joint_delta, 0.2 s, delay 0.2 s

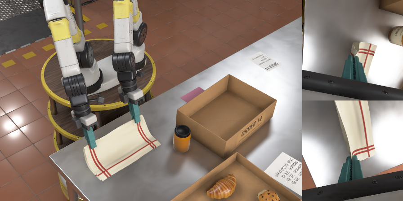R joints 45 9 16 124 -5 30 -117, 483 -370 87, 27 0 -96, 96 0 27, 2. L joints -62 28 -22 114 -12 35 141, 482 -149 86, 27 0 -96, 96 0 27, 2. Camera 1465 -942 1281, -57 50 -65, 65 76 1

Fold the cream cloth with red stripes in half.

R638499561636652329281499 L361534418622439355642498
